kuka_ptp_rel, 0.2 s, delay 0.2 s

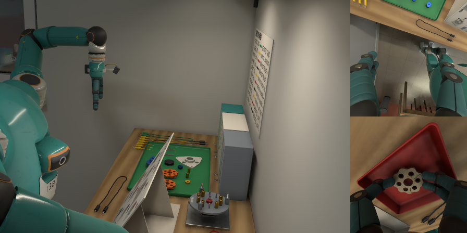R joints 89 96 -106 112 -86 53 -4, 373 -423 16, 1 4 -100, -82 -57 -3, 52, tips 0 -35 133, 12 32 132, -12 35 133. L joints 86 123 -50 132 -55 96 -53, 253 375 299, 0 0 -100, 0 -100 0, 126, tips 0 75 145, 12 -74 147, -12 -74 147. Torso joints 469. Base. Camera 317 -981 691, 16 94 -31, 99 -15 7

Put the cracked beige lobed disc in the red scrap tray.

R: PTP_REL {A1 0.27, A2 0.34, A3 0.24, A4 0.21, A5 0.22, A6 0.49, A7 -0.13}
R: GRIP(54.5)
R: SET_thumb({thumb_x 0.0, thumb_y -4.0, thumb_z 3.0})
R: SET_index({index_x 0.0, index_y 4.0, index_z 3.2})
R: SET_middle({middle_x 0.0, middle_y 4.6, middle_z 3.2})
